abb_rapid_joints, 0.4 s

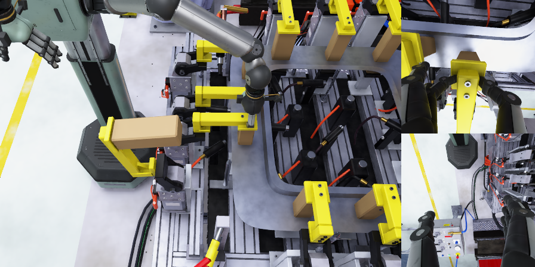R joints 159 -4 -115 85 -64 71 91, 404 73 1453, 0 0 -100, 0 100 0, 126, tips 0 -75 145, 23 74 147, 0 74 147, -23 74 147. L joints 129 36 121 69 45 47 -26, 407 735 1161, 0 0 -100, 100 0 0, 33, tips 0 25 143, 23 -79 145, 0 -25 145, -23 -79 145. Torso joints 889. Camera 1069 582 2180, -50 -2 -86, -3 100 0
T_ROB_R: MoveAbsJ [159.4,-4.3,-115.5,85.5,-64.1,71.3,90.6], vmax, fine, tool0;
T_ROB_R: g_MoveTo 126.1;
T_ROB_R: Set_thumb [0.0,-75.3,145.1];
T_ROB_R: Set_index [23.0,73.6,146.7];
T_ROB_R: Set_middle [0.0,73.6,146.7];
T_ROB_R: Set_ring [-23.0,73.6,146.7];
T_ROB_L: MoveAbsJ [129.2,35.6,121.0,69.1,44.5,47.3,-25.8], vmax, fine, tool0;
T_ROB_L: g_MoveTo 32.7;
T_ROB_L: Set_thumb [0.0,25.2,143.2];
T_ROB_L: Set_index [23.0,-78.5,144.8];
T_ROB_L: Set_middle [0.0,-25.1,145.1];
T_ROB_L: Set_ring [-23.0,-78.5,144.8];
Set_torso [889.0];

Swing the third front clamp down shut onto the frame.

T_ROB_R: MoveAbsJ [159.4,-4.1,-115.3,85.7,-64.1,71.1,90.7], vmax, fine, tool0;
T_ROB_L: MoveAbsJ [129.2,35.5,120.7,69.5,44.5,46.9,-26.0], vmax, fine, tool0;
T_ROB_L: g_MoveTo 36.8;
T_ROB_L: Set_thumb [0.0,26.7,143.2];
T_ROB_L: Set_index [23.0,-78.7,144.9];
T_ROB_L: Set_middle [0.0,-27.7,145.4];
T_ROB_L: Set_ring [-23.0,-78.7,144.9];
